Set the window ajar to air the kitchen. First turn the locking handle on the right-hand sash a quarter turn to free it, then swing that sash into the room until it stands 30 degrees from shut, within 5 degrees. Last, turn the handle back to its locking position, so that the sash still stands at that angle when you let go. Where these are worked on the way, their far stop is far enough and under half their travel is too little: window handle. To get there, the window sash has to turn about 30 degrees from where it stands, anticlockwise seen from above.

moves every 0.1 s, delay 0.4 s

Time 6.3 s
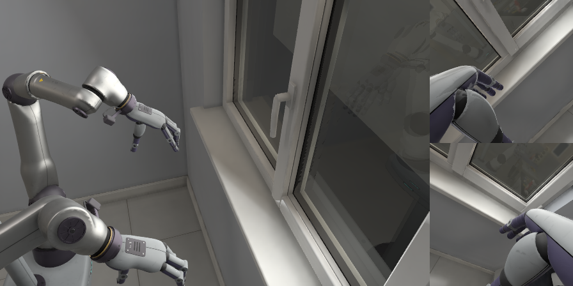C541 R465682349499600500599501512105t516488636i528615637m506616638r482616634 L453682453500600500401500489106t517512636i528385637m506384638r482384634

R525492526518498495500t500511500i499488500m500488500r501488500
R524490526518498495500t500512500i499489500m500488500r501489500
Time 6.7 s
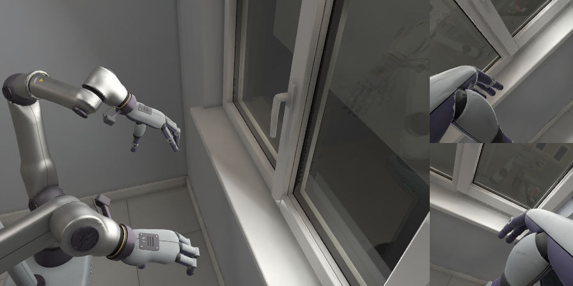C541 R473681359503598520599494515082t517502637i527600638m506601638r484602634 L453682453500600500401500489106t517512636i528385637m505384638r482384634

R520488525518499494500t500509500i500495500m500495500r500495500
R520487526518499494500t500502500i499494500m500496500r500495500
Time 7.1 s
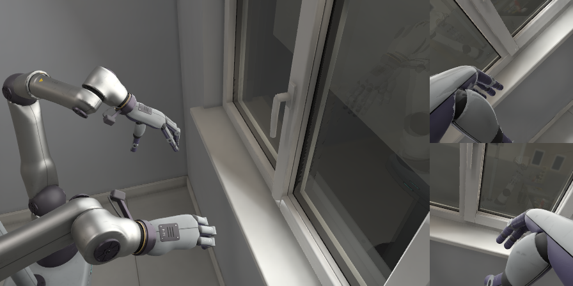C541 R483676372508589545597483515054t517516637i526587638m506586638r485587634 L453682453500600500401500489106t517512636i528385637m505384638r482384634

R517486526518501494500t501510498i499493498m500496499
R518487526517502494500t500502500i500499500m500499500
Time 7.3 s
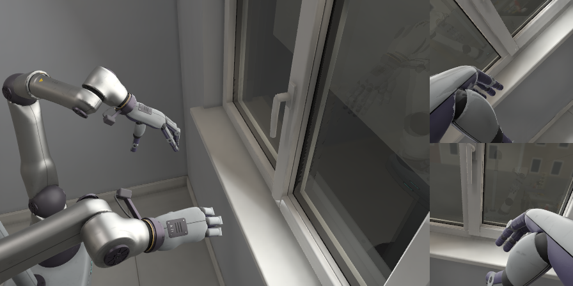C541 R487673377511583554597478514046t517519637i525582638m506582638r485582634 L453682453500600500401500489106t517512636i528385637m505384638r482384634

R518487526517504494500i500502500
R517488525517505494500
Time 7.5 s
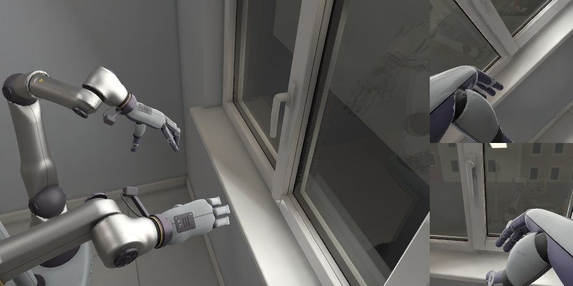C541 R492669384516572567595471510042t517521637i525580638m505581638r486581634 L453682453500600500401500489106t517512636i528385637m506384638r482384634

R517488524517506495500i500502500m500501500
R517489523517508496500
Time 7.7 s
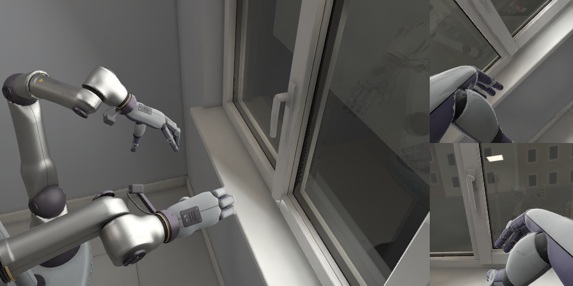C541 R496665391519562576594466504035t517526636i525576637m505579638r486580634 L453682453500600500401500489106t517512636i528385637m505384638r482384634

R518491521516511497500
R518492519514512498500
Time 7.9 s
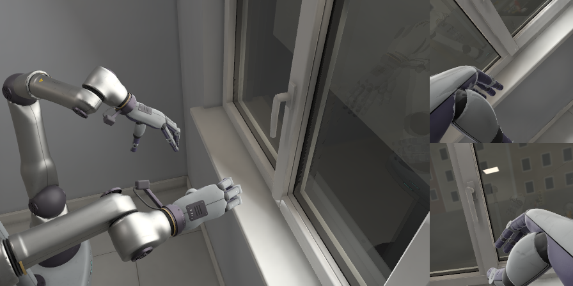C541 R500662397524551582592462497038t517524637i525578638m505579638r486580634 L453682453500600500401500489106t517512636i528385637m505384638r482384634

R517493519513512499500
R517495518513513499500
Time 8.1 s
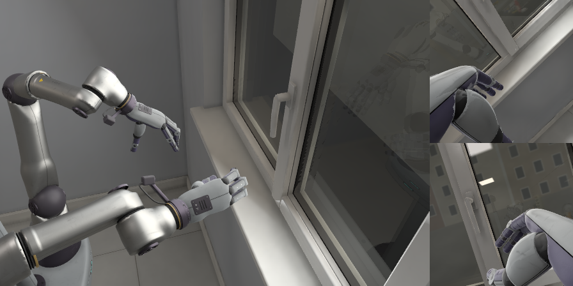C541 R504659402530539587590459487039t517524637i525579638m505579638r486580634 L453682453500600500401500489106t517512636i528385637m505384638r482384634

R516495517512514500500
R515495517512514500500
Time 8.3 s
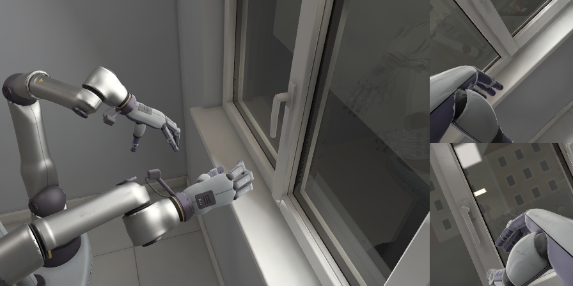C541 R509657406539528588588460474039t517524637i525579638m506580638r486580634 L453682453500600500401500489106t517512636i528385637m505384638r482384634

R514495516512514500500
R513495516512514501500
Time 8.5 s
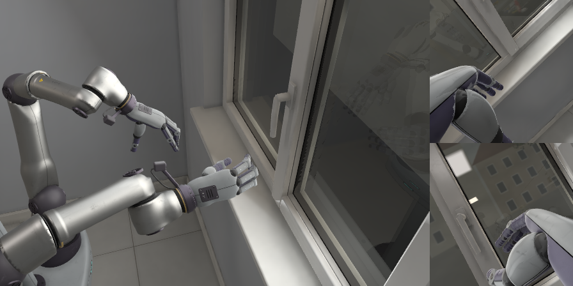C541 R512655409545522587586462465039t517524637i525579638m505580638r486580634 L453682453500600500401500489106t517512636i528385637m505384638r482384634

R511495515512514501500
R509495515512514501500
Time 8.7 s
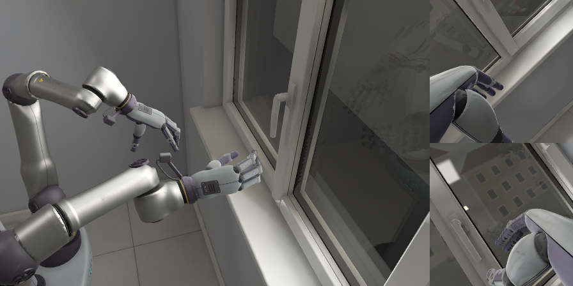C541 R517653414556512582580467450039t517524637i525579638m506580638r486580634 L453682453500600500401500489106t517512636i528385637m506384638r482384634

R506495515513513501500
R503496513512512500500
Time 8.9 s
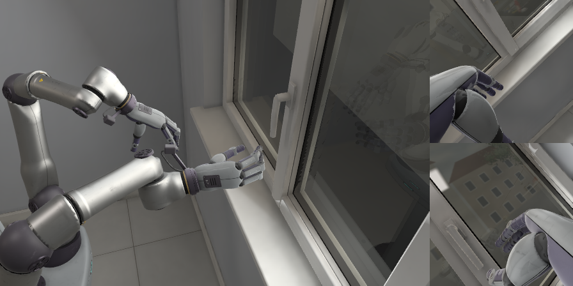C541 R520652417565505576574472439039t517524637i525579638m505580638r486580634 L453682453500600500401500489106t517512636i528385637m505384638r482384634

R502498511510511500500
R500499509508508501500
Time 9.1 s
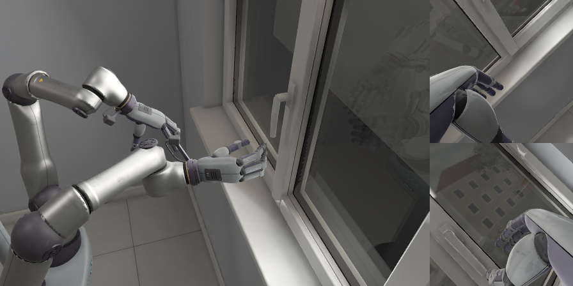C541 R523651420573499569567479429039t517524637i525579638m505580638r486580634 L453682453500600500401500489106t517512636i528385637m505384638r482384634

R499500506506506501500
R499500504504504500500
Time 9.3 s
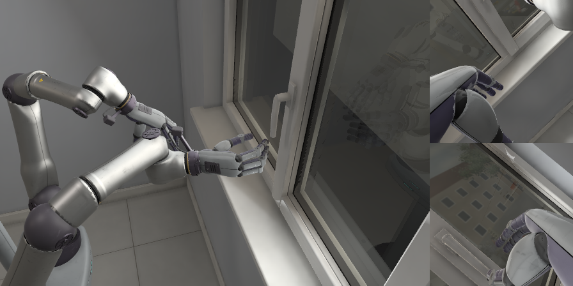C541 R524650423579494561560487421039t517524637i525579638m506580638r486580634 L453682453500600500401500489106t517512636i528385637m506384638r482384634

hold
hold
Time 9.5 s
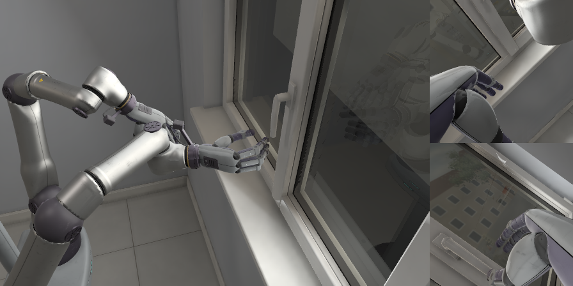C541 R525649425584490554554493416039t517524637i525579638m506580638r486580634 L453682453500600500401500489106t517512636i528385637m505384638r482384634

hold
R502500500
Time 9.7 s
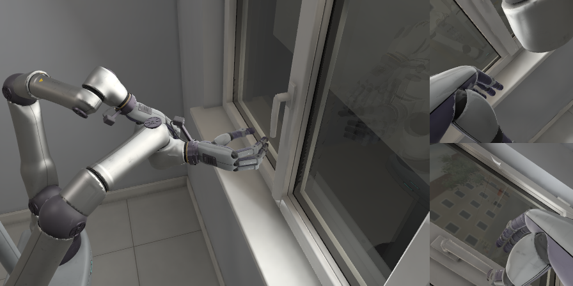C541 R524649426586489550550497414039t517524637i525579638m506580638r486580634 L453682453500600500401500489106t517512636i528385637m505384638r482384634

R511499505
R520499510
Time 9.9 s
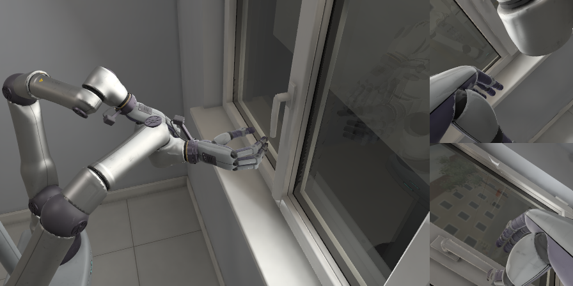C541 R524649426586488550550497413039t517524637i525579638m505580638r486580634 L453682453500600500401500489106t517512636i528385637m506384638r482384634

R525498512
R525496511
R520498506
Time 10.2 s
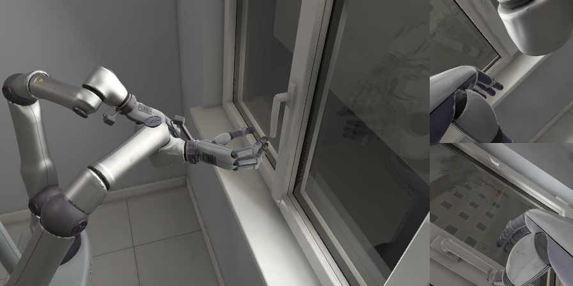C541 R525649426586488550550497413039t517524637i525579638m506580638r486580634 L453682453500600500401500489106t517512636i528385637m506384638r482384634

R513498499
R509498493
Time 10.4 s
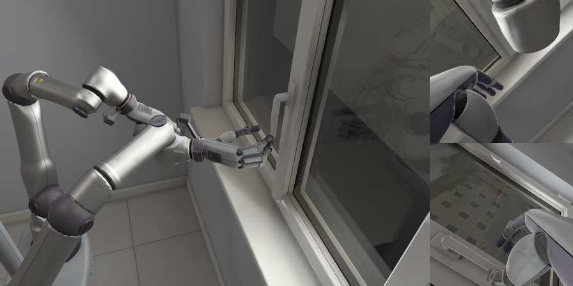C541 R528649428586488550550497413039t517524637i525579638m506580638r486580634 L453682453500600500401500489106t517512636i528385637m505384638r482384634

R508499488
R507499484501501500500
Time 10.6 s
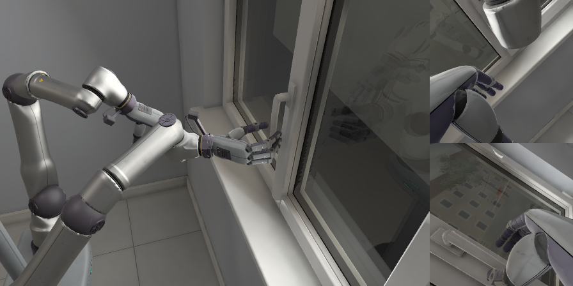C541 R535648431586489550550497413039t517524637i525579638m506580638r486580634 L453682453500600500401500489106t517512636i528385637m505384638r482384634

R507498482500502499500t500506499
R507496480496503498500t500512499
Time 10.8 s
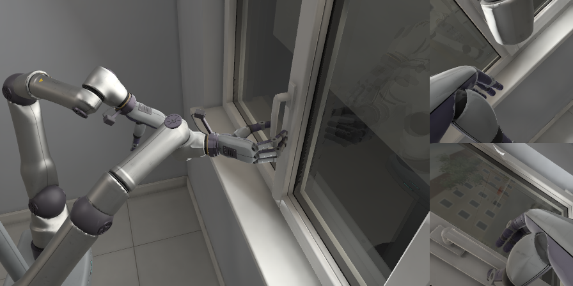C541 R538648431586488550550497413039t517524637i525579638m506580638r486580634 L453682453500600500401500489106t517512636i528385637m506384638r482384634

R507493477491504496500t501519498
R507491475487504495500t501527498
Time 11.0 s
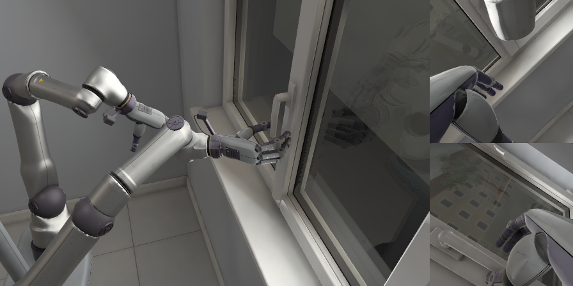C541 R539647430586488550550497414045t516518638i525579638m506580638r486580634 L453682453500600500401500489106t517512636i528385637m505384638r482384634

R506489473485504494500t501535498
R507486470484505493500t500542497 L500500499
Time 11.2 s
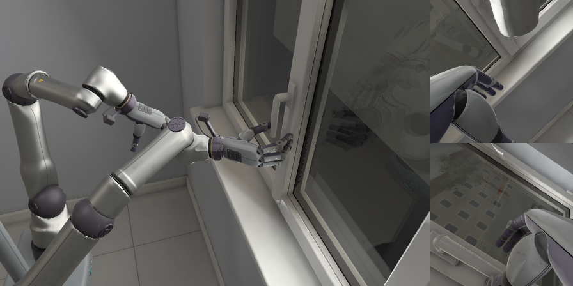C541 R540647428586488550550497413054t516509637i525579638m506580638r486580634 L453682453500600500401500489106t517512636i528385637m505384638r482384634

R507484469483505492500t499547495
R506482469483504492500t499551493
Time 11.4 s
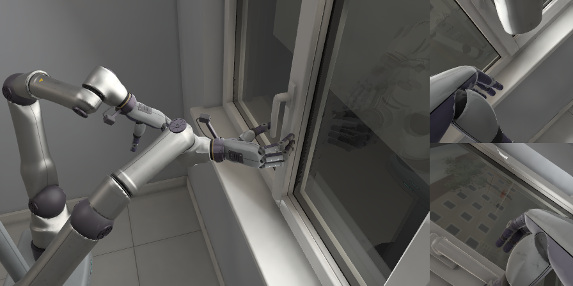C541 R541646426586489550549490413063t516500637i525579638m505580638r486580634 L453682453500600500401500489106t517512636i528385637m505384638r482384634

R506480469484504491500t500555491
R505478472484504491500t500557489
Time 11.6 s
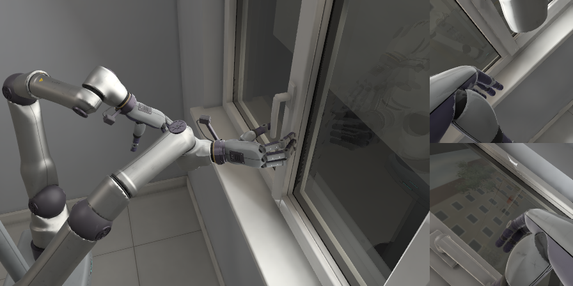C541 R541645424586491550547477415065t518498636i525579638m506580638r486580634 L453682453500600500401500489106t517512636i528385637m505384638r482384634

R505476473483504491500t500554489
R505474474484504491500t500551489
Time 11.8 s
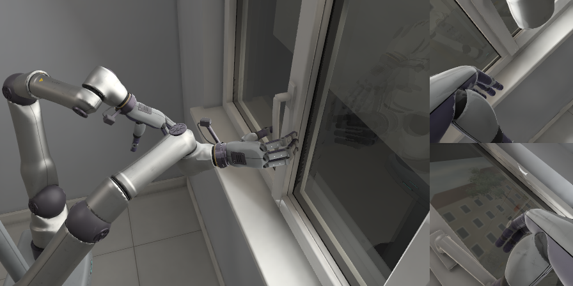C541 R542644421587493549544464418065t518498637i525579638m506580638r486580634 L453682453500600500401500490106t517512636i528385637m505384638r482384634

R505472476484504490500
R505471478484504490500 L501500499
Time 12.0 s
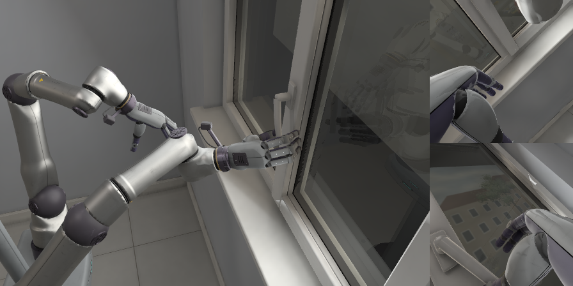C541 R543641418587495549540451423060t517503637i525579638m506580638r486580634 L453682453500600500401500490106t517512636i528385637m505384638r482384634

R505471480484504490500t502545488
R504469482484503489500
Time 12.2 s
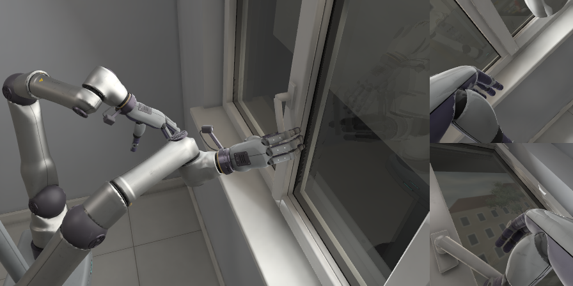C541 R543639416588497548536439430053t516510637i525579638m506580638r486580634 L453682453500600500401500489106t517512636i528385637m506384638r482384634

R502468484485502489500 L500499499
R500467485485502489500t503541489
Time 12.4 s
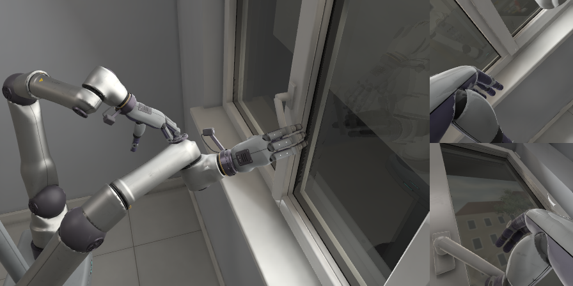C541 R544636414588498548532428438050t514513637i525579638m506580638r486580634 L453682453500600500401500489106t517512636i528385637m506384638r482384634

R499466487484502489500t503539489
R498465490484502489500t504538490
